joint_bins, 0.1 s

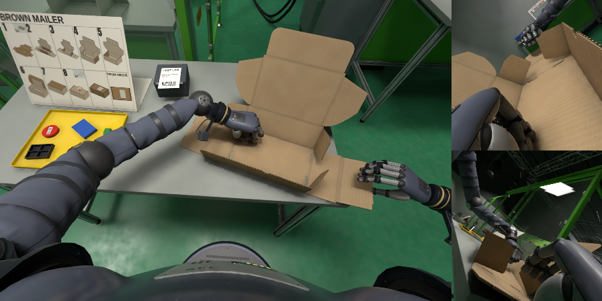R joints -18 48 13 78 144 -89 -105, 360 -373 844, 28 76 -58, 21 54 81, 41, tips 15 19 124, 21 74 126, 4 75 125, -13 75 122, -28 77 109. L joints 49 20 -65 76 104 -53 -68, 502 -66 813, -3 -38 -92, 9 92 -38, 0, tips 21 -44 80, 17 -50 125, 6 -44 74, -10 -40 66, -22 -39 60. Torso joints 678. Camera 117 5 1375, 53 3 -85, 6 -100 0

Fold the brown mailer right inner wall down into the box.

126 125 137 138 123 130 138 107 128 128 128 128 128 128 128 128 128 128 128 128 128 128 128 128 128 128 128 128 128 128 0 128 128 128 128 128 128 128 128 128 128 128 128 128 128 128 128
